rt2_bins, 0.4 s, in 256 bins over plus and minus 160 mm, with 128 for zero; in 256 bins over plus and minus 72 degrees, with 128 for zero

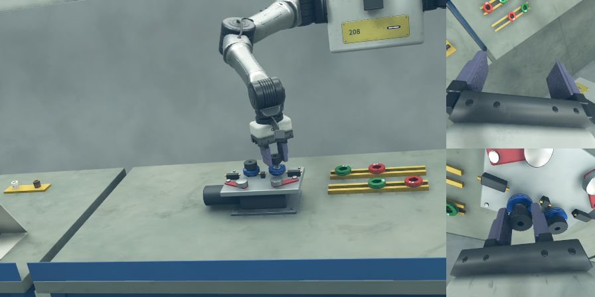R 676 -268 120, 0 0 -100, 53 -85 0, 33. L 475 154 477, 20 -47 -86, -65 -72 25, 94. Camera 2086 7 710, -90 -26 -35, -22 96 -16

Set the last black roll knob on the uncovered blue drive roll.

0 128 128 123 128 128 128 187 128 128 128 128 128 128 0
